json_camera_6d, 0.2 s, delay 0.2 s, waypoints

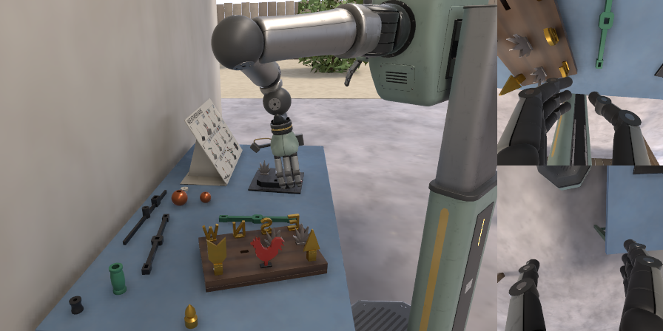R 493 -356 1589, 3 93 36, -99 -3 16, 126, tips 0 -75 145, 23 74 147, 0 74 147, -23 74 147. L 123 41 1087, 20 92 34, 12 -37 92, 26, tips 0 23 145, 23 -21 147, 0 -21 147, -23 -21 146. Base. Camera 609, -2 -93 -36
{"right": {"position": [0.493, -0.356, 1.589], "rotation": [-0.156, 0.362, -0.919, -0.987, -0.033, 0.155], "gripper": 0.126, "thumb": [0.000, -0.075, 0.145], "index": [0.023, 0.074, 0.147], "middle": [0.000, 0.074, 0.147], "ring": [-0.023, 0.074, 0.147]}, "left": {"position": [0.123, 0.041, 1.087], "rotation": [-0.973, 0.140, 0.186, 0.123, -0.367, 0.922], "gripper": 0.026, "thumb": [0.000, 0.023, 0.145], "index": [0.023, -0.021, 0.147], "middle": [0.000, -0.021, 0.147], "ring": [-0.023, -0.021, 0.146]}, "base": [0.000, 0.000, 0.000]}

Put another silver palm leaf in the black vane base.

{"right": {"position": [0.494, -0.357, 1.589], "rotation": [-0.156, 0.363, -0.919, -0.987, -0.033, 0.155], "gripper": 0.126, "thumb": [0.000, -0.075, 0.145], "index": [0.023, 0.074, 0.147], "middle": [0.000, 0.074, 0.147], "ring": [-0.023, 0.074, 0.147]}, "left": {"position": [0.105, 0.056, 1.052], "rotation": [-0.980, 0.175, 0.098, 0.027, -0.367, 0.930], "gripper": 0.026, "thumb": [0.000, 0.023, 0.145], "index": [0.023, -0.020, 0.146], "middle": [0.000, -0.020, 0.147], "ring": [-0.023, -0.020, 0.146]}, "base": [0.000, 0.000, -0.001]}
